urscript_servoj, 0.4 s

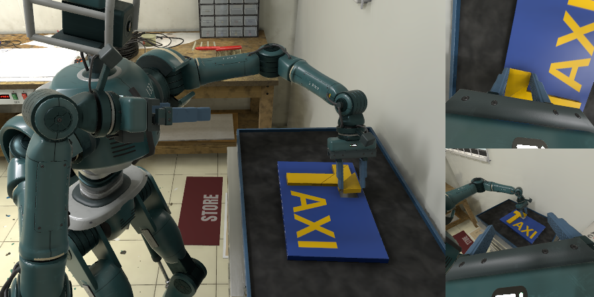R joints 67 40 -3 123 -79 87 -7, 367 -140 385, 39 87 -29, 90 -31 29, 110. L joints 97 44 -101 74 -76 66 144, 605 244 53, 24 -28 -93, -89 -45 -9, 43. Torso joints 424. Base. Camera 719 -608 695, -42 72 -55, 87 50 -1
servoj([1.1666, 0.6910, -0.0516, 2.1456, -1.3757, 1.5190, -0.1252]) # right
rq_move(0) # right
servoj([1.6972, 0.7680, -1.7571, 1.2914, -1.3177, 1.1534, 2.5047]) # left
rq_move(154) # left
set_torso([0.424])
set_base([0.000, 0.000, 0.0000])

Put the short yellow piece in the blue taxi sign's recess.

servoj([1.6854, 0.7749, -1.7616, 1.3063, -1.3261, 1.1378, 2.5105]) # left
rq_move(177) # left
